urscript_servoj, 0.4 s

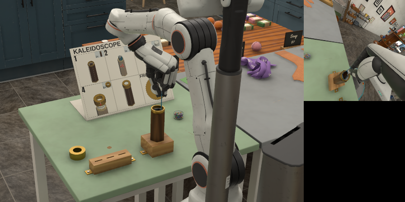R joints 12 18 89 -73 126 89, 492 -218 240, -4 -2 -100, -81 -58 4, 0, tips 22 53 177, 25 71 178, 9 64 89, -14 61 80, -32 60 72. Torso joints 519. Camera -621 920 1043, 63 -62 -47, -69 -72 2
servoj([0.2151, 0.3062, 1.5520, -1.2748, 2.1946, 1.5533])
rq_move(255)
set_thumb([0.022, 0.053, 0.177])
set_index([0.025, 0.071, 0.178])
set_middle([0.009, 0.064, 0.089])
set_ring([-0.014, 0.061, 0.080])
set_little([-0.032, 0.060, 0.072])
set_torso([0.519])

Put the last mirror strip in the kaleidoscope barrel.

servoj([0.2152, 0.3119, 1.5720, -1.2498, 2.1576, 1.5889])
set_thumb([0.025, 0.071, 0.171])
set_index([0.025, 0.064, 0.175])
set_middle([0.009, 0.063, 0.089])
set_ring([-0.014, 0.061, 0.079])
set_little([-0.031, 0.060, 0.073])
